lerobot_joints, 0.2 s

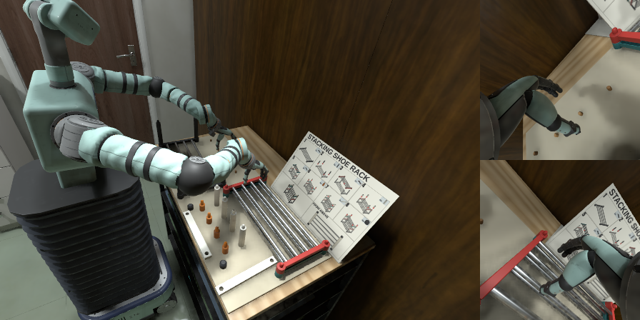R joints 70 65 -78 94 67 -58 77, 579 -267 116, 0 -1 -100, 100 0 0, 68, tips 12 -2 104, 20 80 105, 5 79 105. L joints 78 24 -75 77 65 -84 101, 579 -2 113, 0 -1 -100, -100 0 0, 68, tips 13 1 104, 20 -80 106, 5 -80 105. Torso joints 280. Base. Camera 121 -894 783, 42 68 -60, 88 -48 7
{"right_j1.pos": 69.6, "right_j2.pos": 65.1, "right_j3.pos": -77.5, "right_j4.pos": 94.4, "right_j5.pos": 66.8, "right_j6.pos": -57.9, "right_j7.pos": 76.9, "right_grip.pos": 85, "right_thumb_x.pos": 12.2, "right_thumb_y.pos": -1.6, "right_thumb_z.pos": 104.3, "right_index_x.pos": 19.9, "right_index_y.pos": 79.7, "right_index_z.pos": 105.2, "right_middle_x.pos": 5.3, "right_middle_y.pos": 79.2, "right_middle_z.pos": 105.3, "left_j1.pos": 77.7, "left_j2.pos": 23.9, "left_j3.pos": -74.5, "left_j4.pos": 77.4, "left_j5.pos": 64.6, "left_j6.pos": -84.4, "left_j7.pos": 101.1, "left_grip.pos": 84, "left_thumb_x.pos": 12.7, "left_thumb_y.pos": 0.9, "left_thumb_z.pos": 104.3, "left_index_x.pos": 19.9, "left_index_y.pos": -79.5, "left_index_z.pos": 105.6, "left_middle_x.pos": 5.3, "left_middle_y.pos": -79.5, "left_middle_z.pos": 105.3, "t1.pos": 280.3, "forward.pos": 0.0, "left.pos": 0.0, "turn_left.pos": 0.0}

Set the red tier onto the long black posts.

{"right_j1.pos": 69.7, "right_j2.pos": 65.0, "right_j3.pos": -77.5, "right_j4.pos": 94.4, "right_j5.pos": 66.8, "right_j6.pos": -58.0, "right_j7.pos": 77.0, "right_grip.pos": 85, "right_thumb_x.pos": 12.2, "right_thumb_y.pos": -1.5, "right_thumb_z.pos": 104.3, "right_index_x.pos": 19.9, "right_index_y.pos": 79.1, "right_index_z.pos": 105.1, "right_middle_x.pos": 5.2, "right_middle_y.pos": 78.6, "right_middle_z.pos": 105.2, "left_j1.pos": 77.7, "left_j2.pos": 24.1, "left_j3.pos": -74.5, "left_j4.pos": 77.6, "left_j5.pos": 64.5, "left_j6.pos": -84.4, "left_j7.pos": 101.1, "left_grip.pos": 84, "left_thumb_x.pos": 12.9, "left_thumb_y.pos": 0.9, "left_thumb_z.pos": 104.1, "left_index_x.pos": 19.9, "left_index_y.pos": -79.7, "left_index_z.pos": 105.5, "left_middle_x.pos": 5.2, "left_middle_y.pos": -79.4, "left_middle_z.pos": 105.2, "t1.pos": 280.3, "forward.pos": 0.0, "left.pos": -49.6, "turn_left.pos": -0.1}
